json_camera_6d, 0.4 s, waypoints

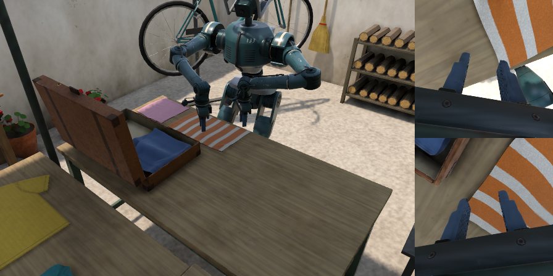R -23 -57 1681, 2 83 55, -18 -54 82, 41. L 181 -82 1712, 2 83 56, -18 -54 82, 40. Base. Camera 1013, -2 -83 -56
{"right": {"position": [-0.023, -0.057, 1.681], "rotation": [-0.984, 0.112, -0.139, -0.177, -0.543, 0.821], "gripper": 0.041}, "left": {"position": [0.181, -0.082, 1.712], "rotation": [-0.984, 0.118, -0.134, -0.177, -0.544, 0.820], "gripper": 0.040}, "base": [0.000, 0.000, 0.000]}

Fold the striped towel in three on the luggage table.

{"right": {"position": [0.045, -0.008, 1.684], "rotation": [-0.796, 0.302, -0.525, -0.605, -0.427, 0.672], "gripper": 0.041}, "left": {"position": [0.204, -0.069, 1.771], "rotation": [-0.795, 0.328, -0.511, -0.607, -0.426, 0.671], "gripper": 0.040}, "base": [0.000, 0.000, 0.000]}
